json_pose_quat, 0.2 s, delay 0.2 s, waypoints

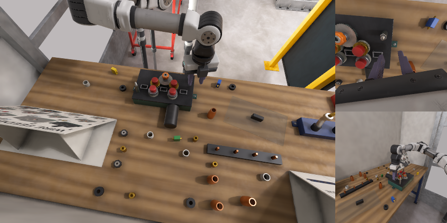R 595 205 111, 0 0 -100, -30 95 0, 34. Base. Camera 988 156 609, -44 -7 -90, -16 99 0
{"arm": {"position": [0.595, 0.205, 0.111], "rotation": [0.001, -0.151, 0.988, -0.001], "gripper": 0.034}, "base": [0.000, 0.000, 0.000]}

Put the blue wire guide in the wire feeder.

{"arm": {"position": [0.548, 0.293, 0.085], "rotation": [0.000, 0.068, 0.998, 0.000]}, "base": [0.000, -0.001, 0.000]}
